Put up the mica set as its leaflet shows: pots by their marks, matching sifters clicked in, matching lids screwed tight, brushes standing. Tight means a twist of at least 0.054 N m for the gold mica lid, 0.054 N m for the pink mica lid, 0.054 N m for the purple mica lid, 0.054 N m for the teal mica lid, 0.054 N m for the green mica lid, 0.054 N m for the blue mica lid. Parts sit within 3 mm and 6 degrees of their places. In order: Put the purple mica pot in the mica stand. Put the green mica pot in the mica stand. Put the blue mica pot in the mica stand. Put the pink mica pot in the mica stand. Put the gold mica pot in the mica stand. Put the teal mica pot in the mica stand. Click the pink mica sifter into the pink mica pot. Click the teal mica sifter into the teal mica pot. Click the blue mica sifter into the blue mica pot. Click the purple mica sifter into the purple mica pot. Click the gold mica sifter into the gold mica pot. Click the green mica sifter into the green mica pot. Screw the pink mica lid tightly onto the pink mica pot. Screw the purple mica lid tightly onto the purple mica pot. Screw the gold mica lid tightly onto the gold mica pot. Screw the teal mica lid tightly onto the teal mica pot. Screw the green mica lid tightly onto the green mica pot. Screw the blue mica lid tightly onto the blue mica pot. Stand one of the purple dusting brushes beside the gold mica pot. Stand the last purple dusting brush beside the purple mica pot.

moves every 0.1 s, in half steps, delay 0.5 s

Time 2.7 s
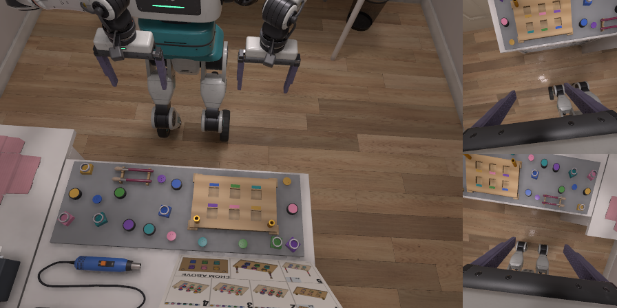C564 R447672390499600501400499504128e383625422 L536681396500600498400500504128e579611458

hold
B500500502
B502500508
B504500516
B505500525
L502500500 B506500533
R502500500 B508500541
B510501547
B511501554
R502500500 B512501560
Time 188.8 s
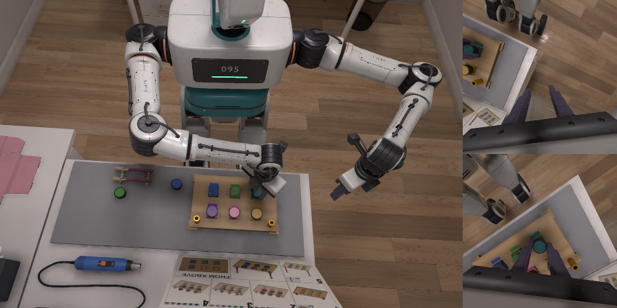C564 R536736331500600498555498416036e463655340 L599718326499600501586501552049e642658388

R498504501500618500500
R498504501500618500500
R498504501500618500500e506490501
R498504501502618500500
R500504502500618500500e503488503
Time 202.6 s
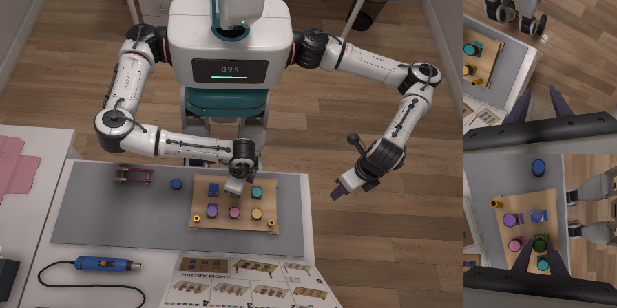C564 R519731332501600500531499595036e445650339 L599718326499600501586501552049e642658388

R498508501
R500512502
R500514500
R500514500
R500514500
R500512500
R500510500
R500508500
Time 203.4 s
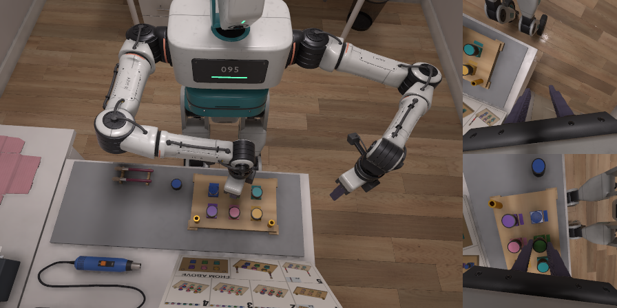C564 R519733332501600500531499595036e445651339 L599718326499600501586501552049e642658388

R500508502
hold
hold
R500508500500524500500
R500506500500554500500
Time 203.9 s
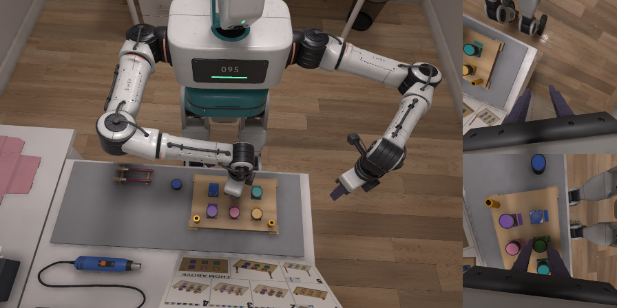C564 R519735332501600500531499595036e445653339 L599717327499600501586501552049e642658388

R500508500500584500500e502494500
R500508502500606500500e504488501
R500508502500616500500
R500508502500618500500
R500508502500618500500e502496500
R500508502500618500500e504492501
R501508502502618500500e504492501
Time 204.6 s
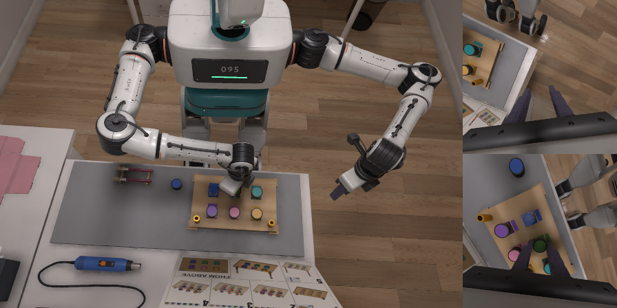C564 R519735332502600500563499577036e445653339 L599718327499600501586501552049e642658388

R501506502502618500500e504492501
R501508502500618500500
R501508502500618500500
R501508502500618498500e504492501
R500508500502618499500e506490501
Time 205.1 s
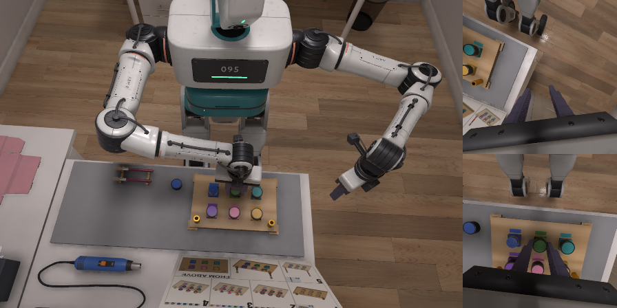C564 R518736331501600498595499469036e446650339 L599718327499600501586501552049e642658388

R502508500502618499500e506490501
R502508500500618500500e506492501
R502508500500618500500e506492501
R502508500500618498500e501488502
R502506500500618498500e503488503
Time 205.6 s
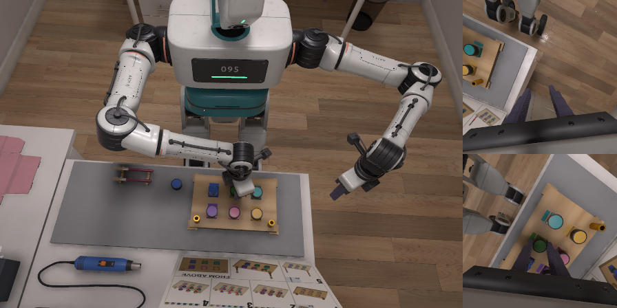C564 R518736332499600498526498403036e446648340 L599717327499600501586501552049e642658388

R502506499500618498500
R502506499500618498500e503488503
R500506498500618500500
R500506500500618500500e507482504
R498504500498618500500
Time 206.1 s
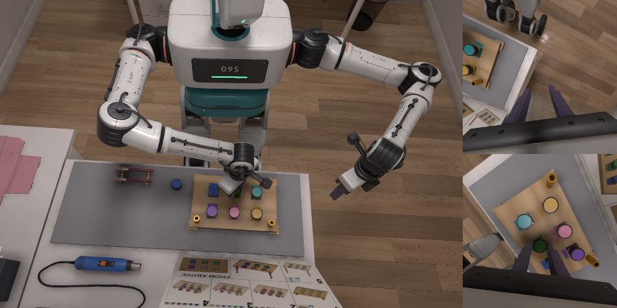C564 R518736333498600500419499442036e448643340 L599717327499600501586501552049e642658388

R498504500498618500500e509478506
R498504500500614500515
R500504500500592500510
R500504500500566500500e509488504
R500500500500536500500
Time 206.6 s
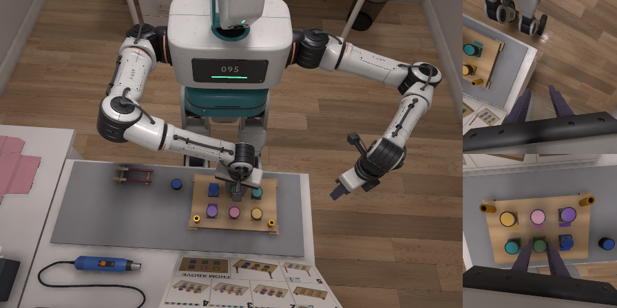C564 R519736333499600502407499536036e450640341 L599717327499600501586501552049e642658388

R500500500
hold
hold
hold
hold
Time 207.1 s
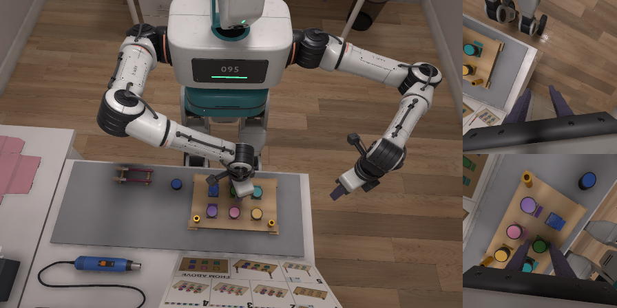C564 R519737333501600501474499597046e452636343 L599718326499600501586501552049e642658388

R500500500500474500500
R500500500500446500500
R498502500500422500500e491512496
R498502500500406500500
R500500500500398500500
R500500500500396500500e493516496
